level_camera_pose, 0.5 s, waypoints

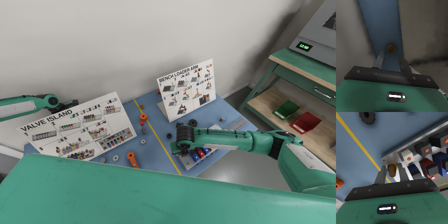R 70 667 214, 0 100 0, 97 0 22, 34. L -546 652 397, 18 98 4, 20 0 -98, 41. Base. Camera 714, 0 81 59, 100 0 0
R518667304500600500597500522034 L363663349518598504520500402041 B500500500

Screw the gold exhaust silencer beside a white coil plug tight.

R518667303500600500523500597034
